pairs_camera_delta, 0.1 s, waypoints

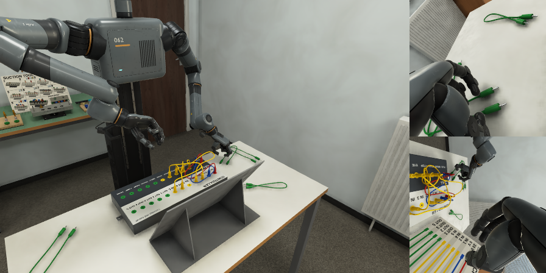R -182 25 903, 62 78 -2, 52 -39 76, 25, tips 17 26 124, 25 67 125, 6 67 125, -13 40 67. L 93 104 1358, -2 88 47, -98 -10 14, 15, tips 17 -25 108, 26 -68 108, 6 -44 75, -13 -40 67. Base. Camera 763, 2 -89 -46

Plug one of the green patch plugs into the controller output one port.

R: position x=+0 y=+0 z=+0 grip=+1 thumb thumb_x=+0 thumb_y=-1 thumb_z=+0 index index_x=+0 index_y=+0 index_z=+0 middle middle_x=+0 middle_y=+0 middle_z=-1 ring ring_x=+0 ring_y=+0 ring_z=+0 | L: position x=+6 y=+5 z=+0 rotation rx=+0.1 ry=+0.2 rz=+0.0 grip=-5 thumb thumb_x=+0 thumb_y=-4 thumb_z=-1 index index_x=+0 index_y=+3 index_z=-1 middle middle_x=+0 middle_y=+0 middle_z=+0 ring ring_x=+0 ring_y=+0 ring_z=+0 | base forward=+0 left=+0 turn_left=-0.1
